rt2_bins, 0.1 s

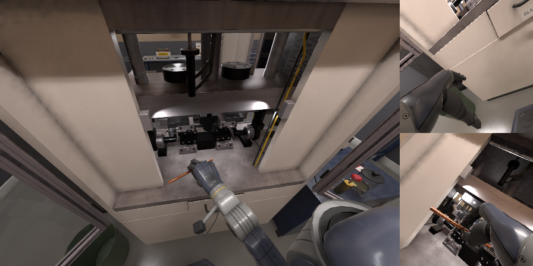R 417 -74 1076, 73 23 -64, 61 19 77, 6, tips 15 35 124, 23 56 126, 7 56 126, -10 41 59, -22 40 54. L 169 172 697, 23 0 -97, -97 -8 -23, 96, tips 15 12 123, 21 -106 124, 4 -106 125, -13 -107 122, -28 -104 102. Base. Head -15 40. Camera 113 -22 1526, 74 -20 -64, -26 -97 0

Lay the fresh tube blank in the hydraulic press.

0 128 128 128 128 128 128 255 128 128 128 128 128 128 128 128 128 128 128 128 128 128 128 128 128 128 128 128 128 0 128 128 128 128 128 128 128 128 128 128 128 128 128 128 128 131 129 123 128 128
